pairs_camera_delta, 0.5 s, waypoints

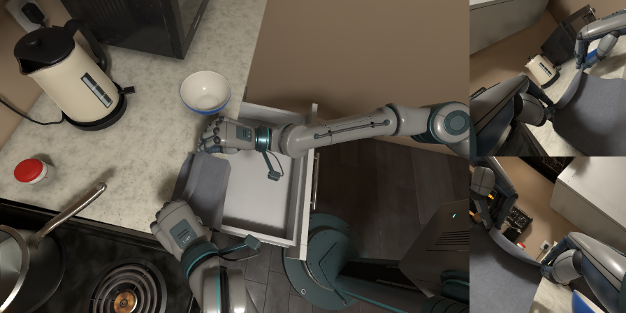R -82 -21 536, -81 21 54, -58 -34 -74, 0, tips 15 42 123, 21 53 121, 4 49 124, -13 47 120, -28 49 106. L -122 114 476, -31 2 95, 55 82 16, 0, tips 17 -46 122, 21 -61 122, 3 -49 124, -13 -49 120, -28 -51 106. Camera 1480, 5 -39 -92

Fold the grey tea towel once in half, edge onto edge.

R: position x=-18 y=+13 z=+39 rotation rx=+0.0 ry=-0.1 rz=+0.2 thumb thumb_x=+2 thumb_y=+21 thumb_z=-10 index index_x=+0 index_y=-10 index_z=-4 middle middle_x=+1 middle_y=-8 middle_z=-4 | L: position x=-18 y=+13 z=+39 rotation rx=+0.0 ry=-0.2 rz=-0.4 grip=+1 thumb thumb_x=+0 thumb_y=-16 thumb_z=-8 index index_x=+0 index_y=+9 index_z=-2 middle middle_x=+2 middle_y=+7 middle_z=-3 ring ring_x=+0 ring_y=-1 ring_z=+0 little little_x=+0 little_y=-1 little_z=+1
